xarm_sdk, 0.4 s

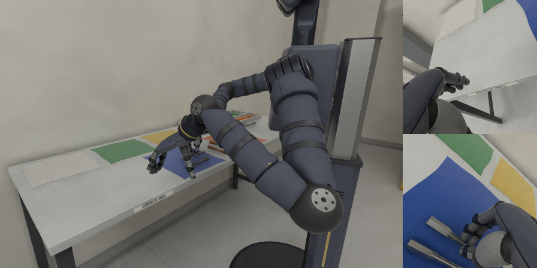R 440 41 842, 0 0 -100, 94 -33 0, 4, tips 15 38 125, 24 57 125, 7 57 126, -10 43 56, -22 42 51. L 350 357 916, 0 0 -100, -100 0 0, 96, tips 15 12 123, 21 -106 124, 4 -106 125, -13 -107 122, -28 -104 102. Base. Camera 31 875 1211, 39 -87 -29, -91 -41 0
right.set_servo_cartesian([440.0, 40.7, 841.9, 180.0, 0.1, 70.7])
right.set_gripper_position(31)
right.move_thumb(14.9, 38.3, 125.2)
right.move_index(23.8, 56.9, 125.2)
right.move_middle(6.7, 56.7, 126.3)
right.move_ring(-9.9, 42.9, 56.1)
right.move_little(-21.8, 41.9, 50.6)
left.set_servo_cartesian([349.6, 357.2, 915.9, 180.0, 0.0, -90.0])
left.set_gripper_position(850)
left.move_thumb(15.0, 12.0, 123.1)
left.move_index(21.1, -105.7, 124.2)
left.move_middle(4.0, -106.2, 125.3)
left.move_ring(-12.6, -106.9, 121.5)
left.move_little(-28.2, -104.4, 102.2)
base.move(0.0, 0.0, 0.0)

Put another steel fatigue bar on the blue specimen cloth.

right.set_servo_cartesian([439.7, 44.9, 832.3, 179.9, 0.0, 70.8])
right.set_gripper_position(0)
right.move_thumb(16.7, 58.6, 117.8)
right.move_index(22.0, 47.8, 121.8)
right.move_middle(5.7, 45.6, 121.1)
right.move_ring(-10.1, 42.3, 55.8)
right.move_little(-21.3, 41.4, 51.4)
left.set_servo_cartesian([349.7, 357.1, 916.1, 180.0, 0.0, -90.0])
